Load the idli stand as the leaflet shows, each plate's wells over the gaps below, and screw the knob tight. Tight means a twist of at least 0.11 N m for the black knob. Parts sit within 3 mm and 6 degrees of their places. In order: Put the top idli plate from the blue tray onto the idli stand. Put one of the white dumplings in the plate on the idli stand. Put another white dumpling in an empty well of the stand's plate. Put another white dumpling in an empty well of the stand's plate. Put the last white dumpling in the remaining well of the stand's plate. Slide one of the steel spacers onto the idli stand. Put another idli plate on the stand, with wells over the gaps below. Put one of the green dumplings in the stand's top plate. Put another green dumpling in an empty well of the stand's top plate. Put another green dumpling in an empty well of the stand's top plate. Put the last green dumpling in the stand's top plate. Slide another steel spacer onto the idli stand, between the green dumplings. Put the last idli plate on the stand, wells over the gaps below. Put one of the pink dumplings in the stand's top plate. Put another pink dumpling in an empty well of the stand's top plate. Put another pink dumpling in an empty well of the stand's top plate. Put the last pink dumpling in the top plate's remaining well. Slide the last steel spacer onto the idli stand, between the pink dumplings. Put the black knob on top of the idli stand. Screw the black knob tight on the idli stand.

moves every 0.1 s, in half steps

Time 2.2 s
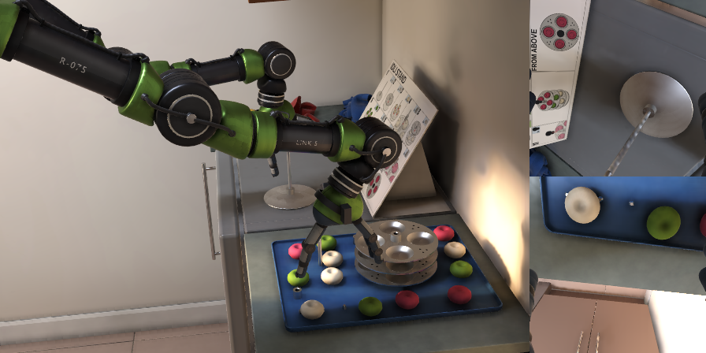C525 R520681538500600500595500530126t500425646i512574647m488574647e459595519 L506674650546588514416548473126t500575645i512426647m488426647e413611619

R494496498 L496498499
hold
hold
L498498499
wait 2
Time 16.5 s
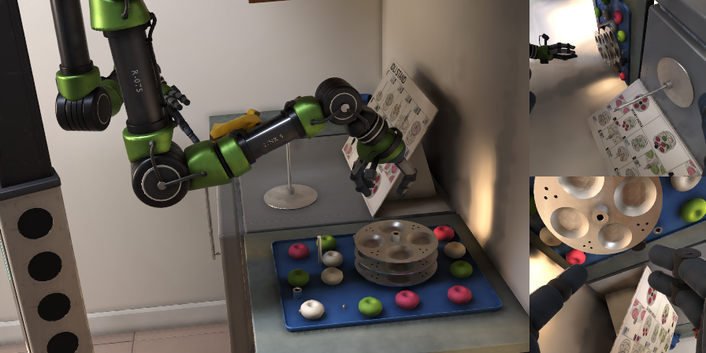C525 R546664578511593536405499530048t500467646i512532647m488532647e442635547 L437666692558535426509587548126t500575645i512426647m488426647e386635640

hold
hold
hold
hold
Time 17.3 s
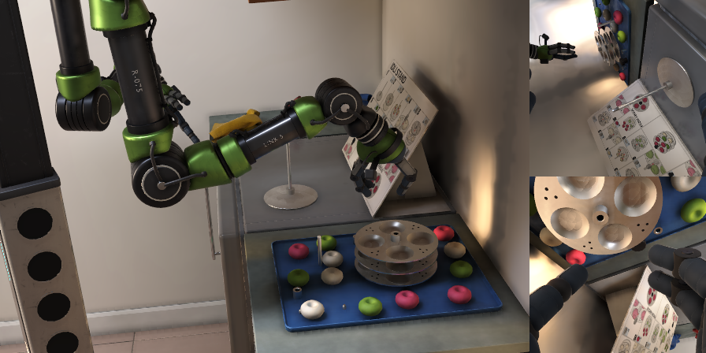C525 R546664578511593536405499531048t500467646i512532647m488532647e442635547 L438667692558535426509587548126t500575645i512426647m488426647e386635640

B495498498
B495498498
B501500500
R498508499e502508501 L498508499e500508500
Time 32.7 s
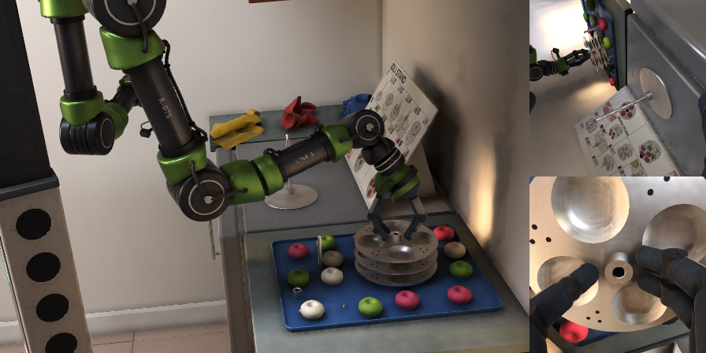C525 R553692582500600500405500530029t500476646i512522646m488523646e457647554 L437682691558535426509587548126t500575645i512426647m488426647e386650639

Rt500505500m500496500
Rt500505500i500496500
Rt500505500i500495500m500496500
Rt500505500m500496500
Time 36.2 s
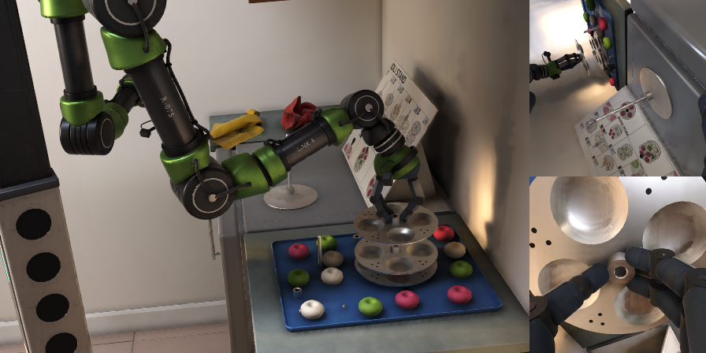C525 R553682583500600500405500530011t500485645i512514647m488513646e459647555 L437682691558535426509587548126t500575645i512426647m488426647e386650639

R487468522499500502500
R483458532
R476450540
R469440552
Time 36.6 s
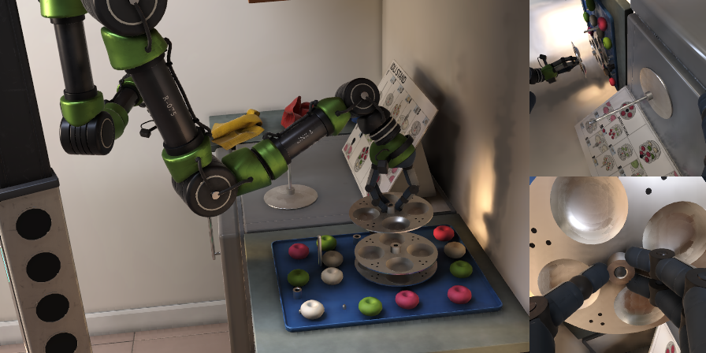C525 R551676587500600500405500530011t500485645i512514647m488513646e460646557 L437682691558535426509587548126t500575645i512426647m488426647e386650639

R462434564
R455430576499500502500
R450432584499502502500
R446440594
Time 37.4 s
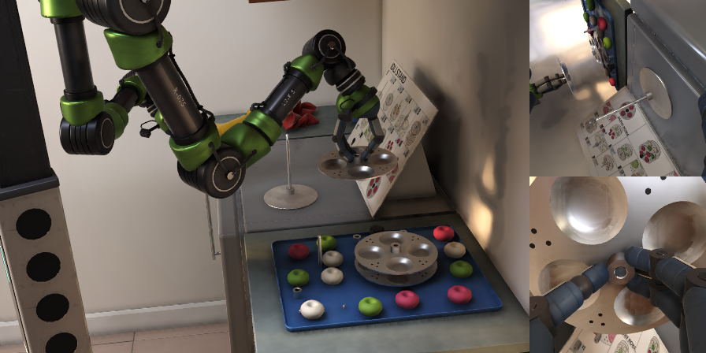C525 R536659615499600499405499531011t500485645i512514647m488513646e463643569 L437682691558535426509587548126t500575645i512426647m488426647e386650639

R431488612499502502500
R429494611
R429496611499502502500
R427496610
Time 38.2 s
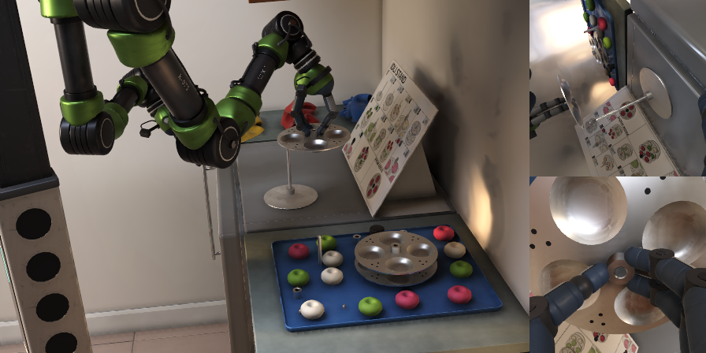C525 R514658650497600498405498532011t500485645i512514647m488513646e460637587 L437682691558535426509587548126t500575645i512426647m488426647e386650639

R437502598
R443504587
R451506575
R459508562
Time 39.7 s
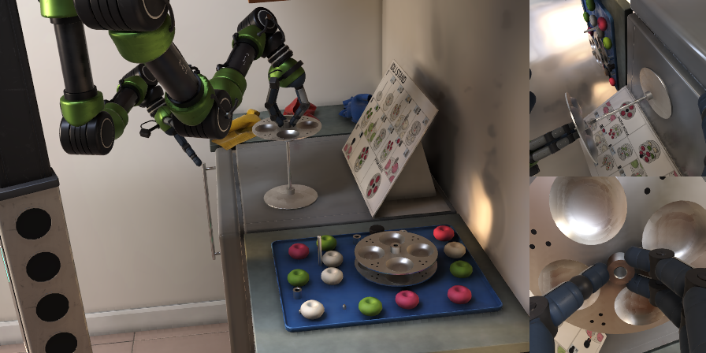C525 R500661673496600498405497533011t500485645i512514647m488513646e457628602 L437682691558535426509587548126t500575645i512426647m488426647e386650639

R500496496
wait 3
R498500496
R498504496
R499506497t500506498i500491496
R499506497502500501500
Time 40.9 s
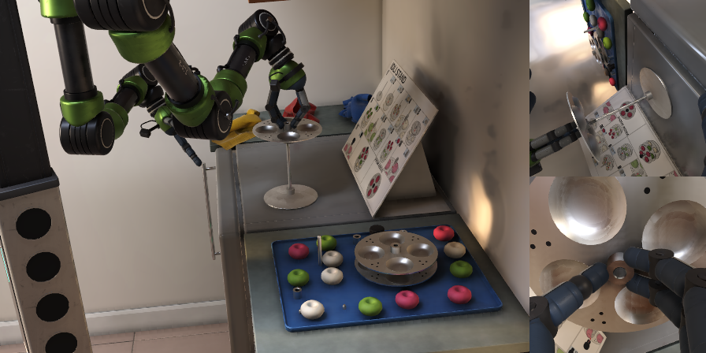C525 R501662673496600499406496533011t500485645i512513646m488513646e457629601 L437682691558535426509587548126t500575645i512426647m488426647e386650639

hold
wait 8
R498498496501500498500
R498498496502502497500
R495498497503502495500
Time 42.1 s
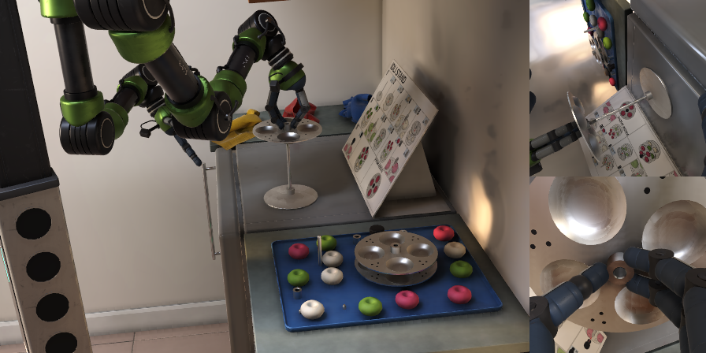C525 R501663673497600499406497533011t500485645i512513646m488513646e457629601 L437682691558535426509587548126t500575645i512426647m488426647e386650639

R496498500503502495500
R496498500503502495500
hold
hold
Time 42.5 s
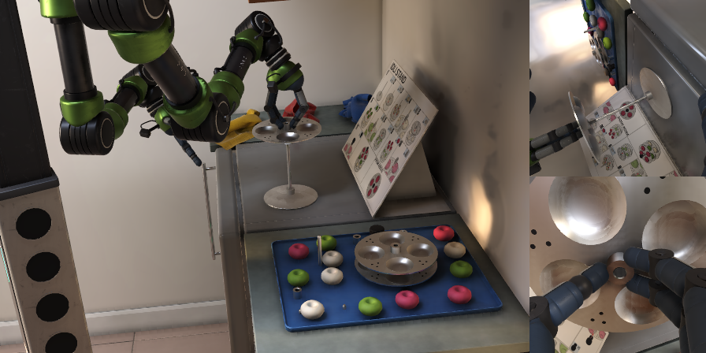C525 R500663673499600500406499534011t500485645i512513646m488513646e456630600 L437682691558535426509587548126t500575645i512426647m488426647e386650639

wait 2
R499500497
R499502497
R499504497
R499506497
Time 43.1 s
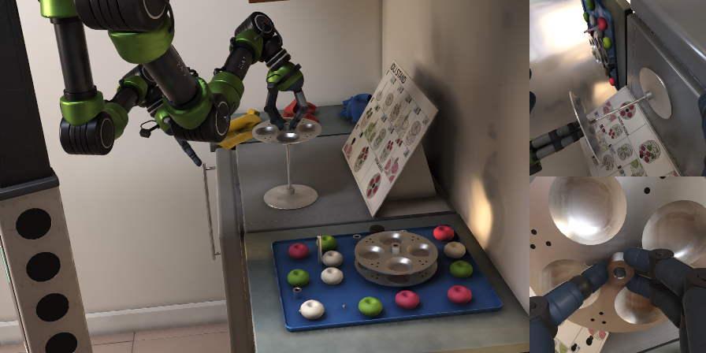C525 R500663673499600501406499534011t500485645i512513646m488513646e456630600 L437682691558535426509587548126t500575645i512426647m488426647e386650639

R499508497
R499510497
R499510497
R498512496
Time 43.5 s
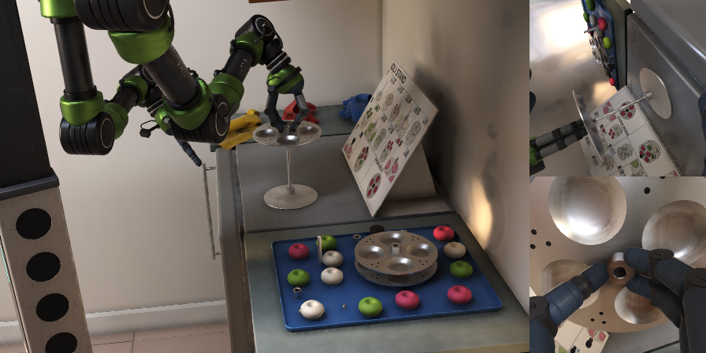C525 R500665674499600501406499534011t500485645i512513646m488513646e456630600 L437682691558535426509587548126t500575645i512426647m488426647e386650639

R498512496
R498514496
R499512497
R499512497
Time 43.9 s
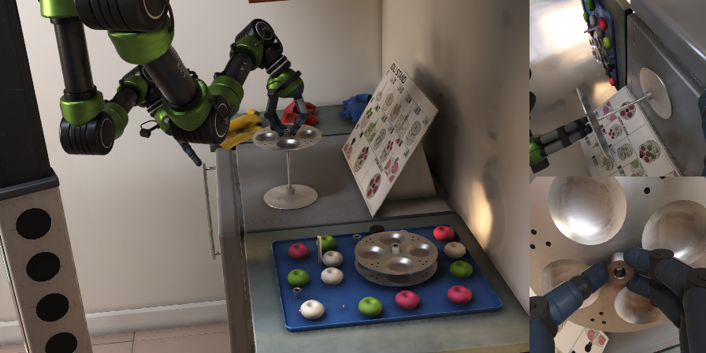C525 R500667673499600500406499534011t500485645i512513646m488513646e456630599 L437682691558535426509587548126t500575645i512426647m488426647e386650639

R499512497
R499514497
R499514497
R499514497
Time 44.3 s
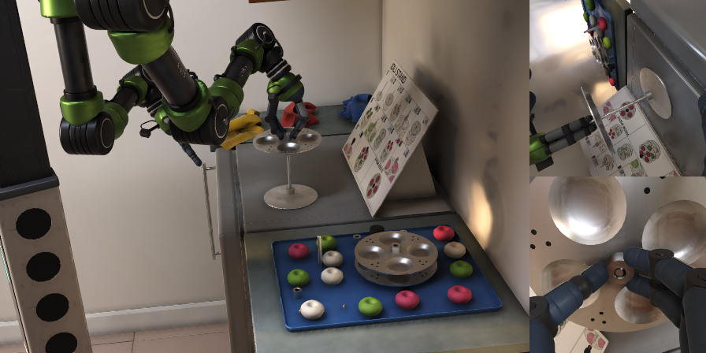C525 R500670674499600501406499534011t500485645i512513646m488513646e456631599 L437682691558535426509587548126t500575645i512426647m488426647e386650639

R499514497
R499514497
R499514497
R499514497
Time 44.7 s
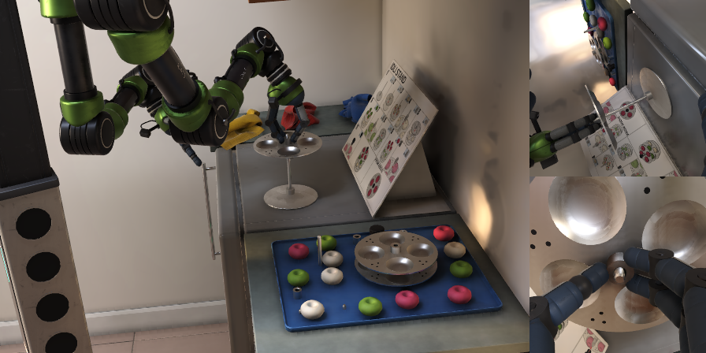C525 R500672674499600501406499534011t500485645i512513646m488513646e456631599 L437682691558535426509587548126t500575645i512426647m488426647e386650639

R499512495
R499512495
R498512496
R498514496
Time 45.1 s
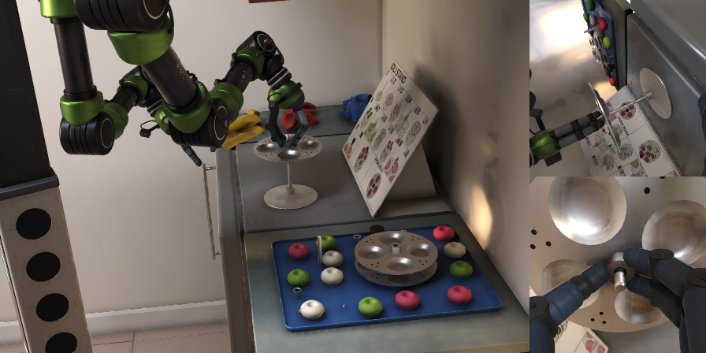C525 R500675673499600501406499534011t500485645i512513646m488513646e455631598 L437682691558535426509587548126t500575645i512426647m488426647e386650639

R499514497
R499514497
R499514497
R499514497
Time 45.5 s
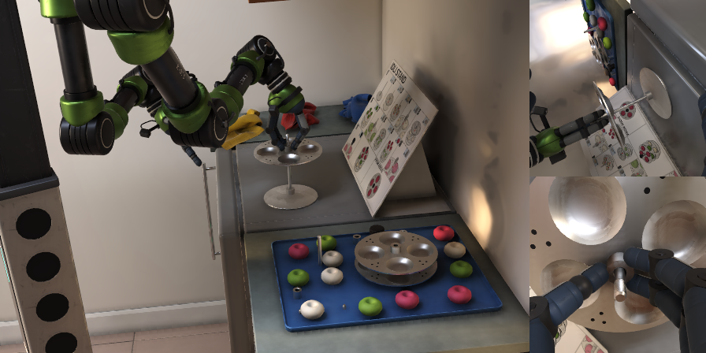C525 R500677673499600501406499534011t500485645i512513646m488513646e455632598 L437682691558535426509587548126t500575645i512426647m488426647e386650639

R499514497
R499512497
R499512497
R499514497
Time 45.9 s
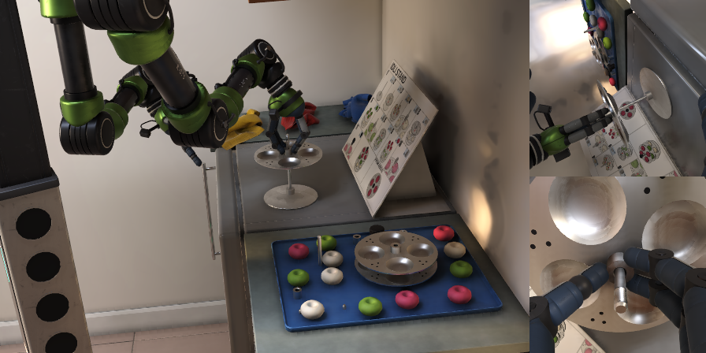C525 R500680673499600501406499534011t500485645i512513646m488513646e455632598 L437682691558535426509587548126t500575645i512426647m488426647e386650639

R498514496
R498514496
R498514496
R498514499
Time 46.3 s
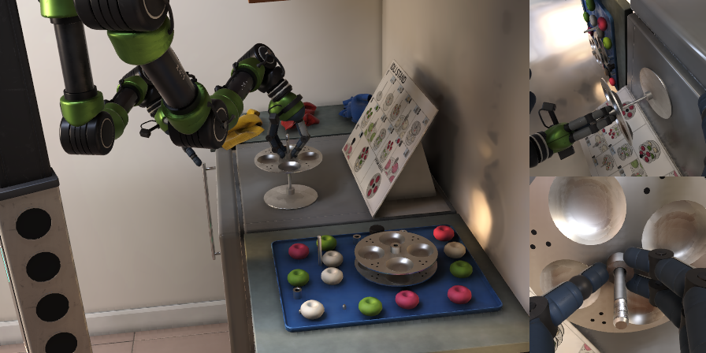C525 R500682673499600500406499534011t500485645i512513646m488513646e455632597 L437682691558535426509587548126t500575645i512426647m488426647e386650639

R499514497
R499512497
R499512497
R499512497
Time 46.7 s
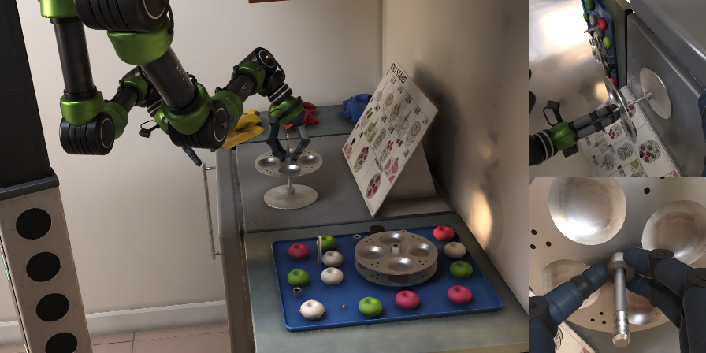C525 R500685673499600501406499534011t500485645i512513646m488513646e455632597 L437682691558535426509587548126t500575645i512426647m488426647e386650639

R499514497
R499514497
R499514497
R498514496
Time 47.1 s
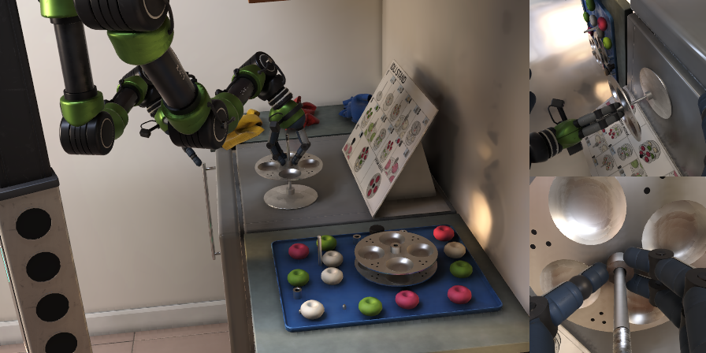C525 R500687673499600500406499534011t500485645i512513646m488513646e455632597 L437682691558535426509587548126t500575645i512426647m488426647e386650639

R498512496
R498510496
hold
R499504497
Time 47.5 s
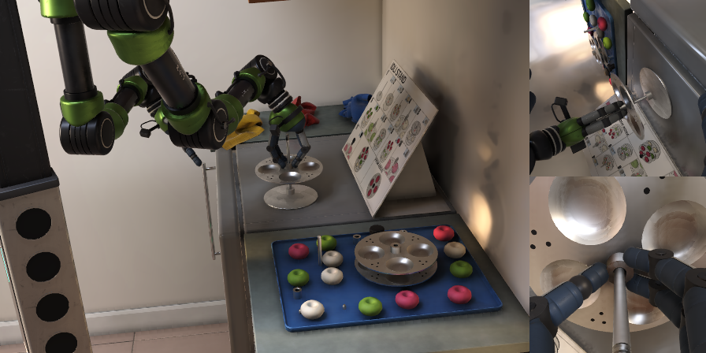C525 R500689673499600501406499534011t500485645i512513646m488513646e455632597 L437682691558535426509587548126t500575645i512426647m488426647e386650639

hold
hold
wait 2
R498496496503500499500t500505498i500494497m500497499
R498498496505500499500i500494498
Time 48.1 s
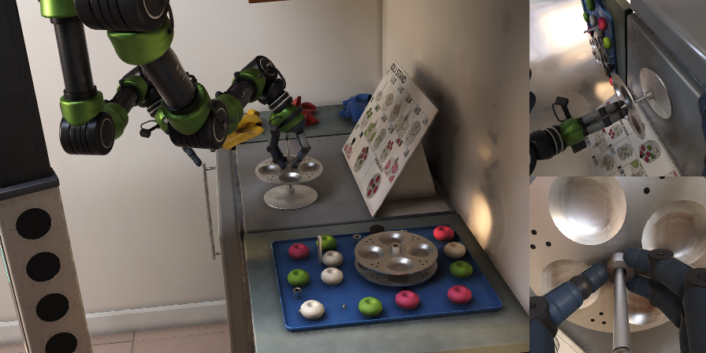C525 R500690673499600501406499534011t500485645i512513646m488513646e455632597 L437682691558535426509587548126t500575645i512426647m488426647e386650639

R498498496512500500500t500505499i500495498m500498500
R499500495517500499500
R500500493522500499500t500505499
R500500493526500499500
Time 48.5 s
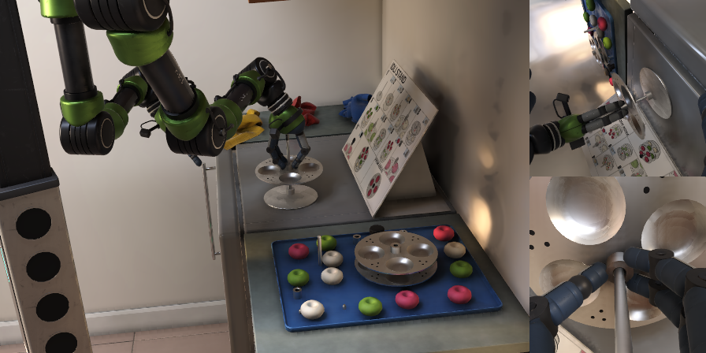C525 R500690673500600508406497534012t500484646i512513646m488513646e454635593 L437682691558535426509587548126t500575645i512426647m488426647e386650639

R500502493529498499500
R497502493529498499500i500496499
R499504495529498499500
R499504495526498499500
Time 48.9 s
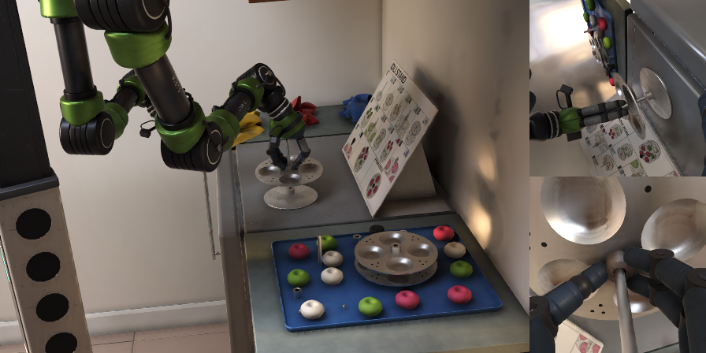C525 R500690673501597523406493532012t500484646i512513646m488514647e452640585 L437682691558535426509587548126t500575645i512426647m488426647e386650639

R499504495522500499500
R499502495517500499500
R498500496512500500500
hold
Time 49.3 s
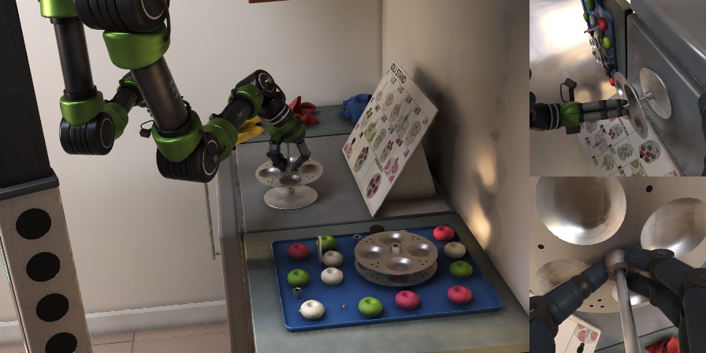C525 R500691673501594533405490531012t500484646i512513646m488514647e451642580 L437682691558535426509587548126t500575645i512426647m488426647e386650639

R499500497504500500500
hold
hold
hold
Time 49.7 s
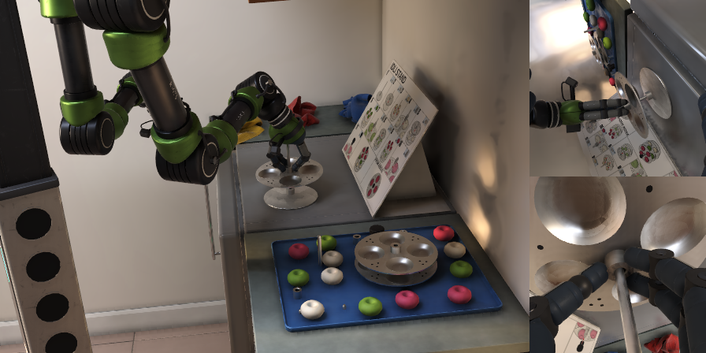C525 R500691673501594534406489531012t500484646i512513646m488513647e450643579 L437682691558535426509587548126t500575645i512426647m488426647e386650639

hold
R498500499
R498502499
R498506499
R498508499
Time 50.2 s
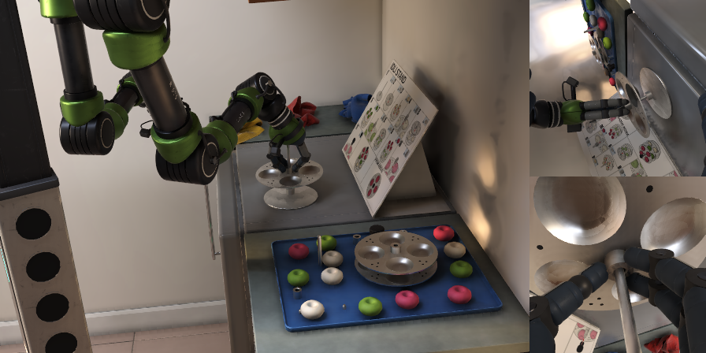C525 R500692673501594534406489531012t500484646i512513646m488513646e450642579 L437682691558535426509587548126t500575645i512426647m488426647e386650639

R498510499
R498512499
R497514498
R498514496
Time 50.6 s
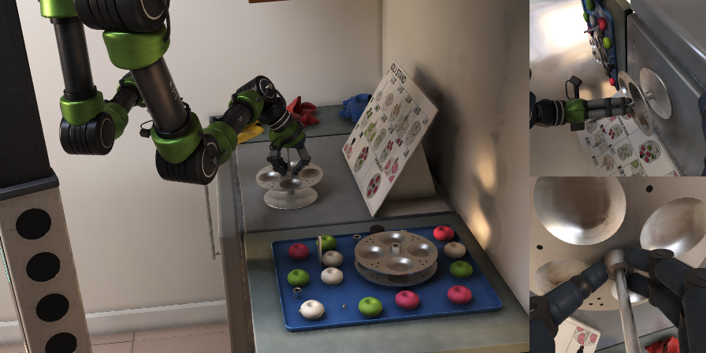C525 R500694673501594534406489531012t500484646i512513646m488513646e450642579 L437682691558535426509587548126t500575645i512426647m488426647e386650639

R498514496
R498514496
R499514497
R498514499
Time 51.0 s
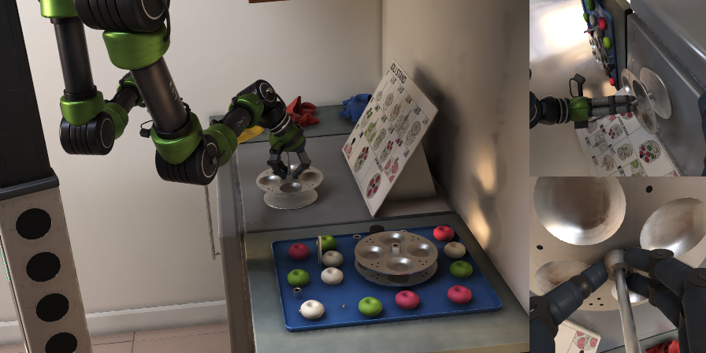C525 R500697673501594534406489531012t500484646i512513646m488513646e450643579 L437682691558535426509587548126t500575645i512426647m488426647e386650639

R498512499
R498510499
R499510497
R498510496
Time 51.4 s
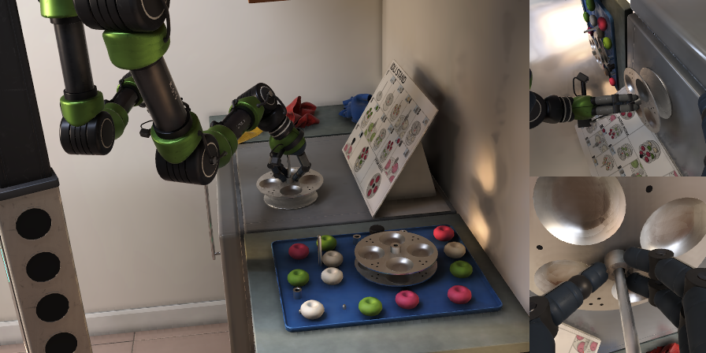C525 R500699673501594534405489531012t500484646i512513646m488513646e450643579 L437682691558535426509587548126t500575645i512426647m488426647e386650639

R499508497
R499506497
R499504497
hold
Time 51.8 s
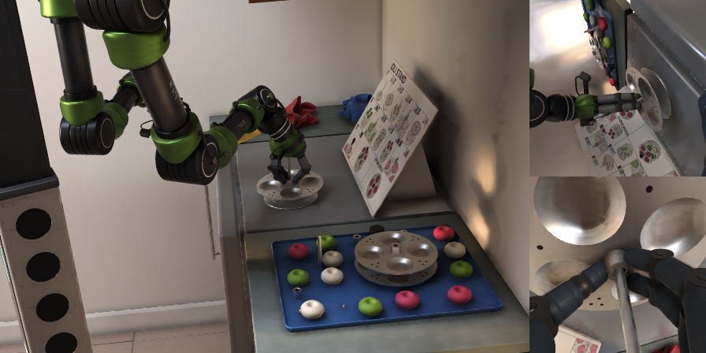C525 R500700673501594534406489531012t500484646i512513646m488513646e450643579 L437682691558535426509587548126t500575645i512426647m488426647e386650639

R499502497
hold
R499502497
R499498497
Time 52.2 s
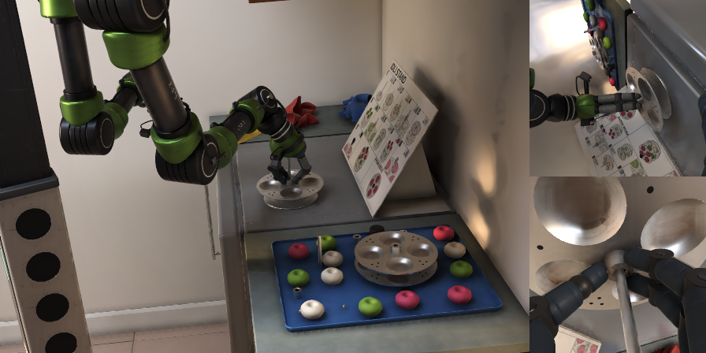C525 R500700673501594535406489531012t500484646i512513646m488513646e450643579 L437682691558535426509587548126t500575645i512426647m488426647e386650639

hold
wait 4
Rt500503499i500498499m500499499
Rt500501500i500499500m500499500
Rt500499500i500501500m500501500
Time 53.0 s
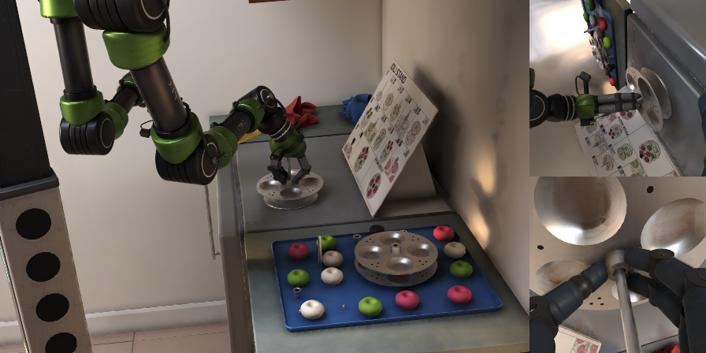C525 R500700673501594534406489531012t500484646i512514646m488514646e450643579 L437682691558535426509587548126t500575645i512426647m488426647e386650639

Rt500497500i500503500m500503500
Rt500496500i500504500m500504500
Ri500503500
hold
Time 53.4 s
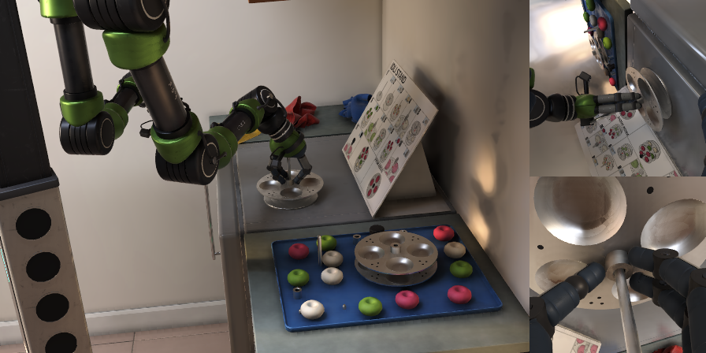C525 R500700673501594534406489531020t500480646i512517646m488517646e450643579 L437682691558535426509587548126t500575645i512426647m488426647e386650639

Rt500500499
Rt500497499i500504500m500504500
R498498499
R498496499t500494500i500507500m500506500
R498494499m500505500
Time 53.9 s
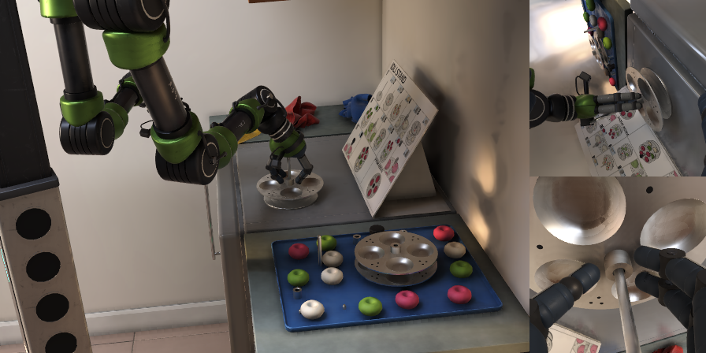C525 R500700673501594534406489531029t500476645i512522646m488522647e450643579 L437682691558535426509587548126t500575645i512426647m488426647e386650639

R499490495t500495500i500506500m500506500
R498484492
R496476484t500494500i500506500m500506500
R495464474t500494500i500506500m500506500
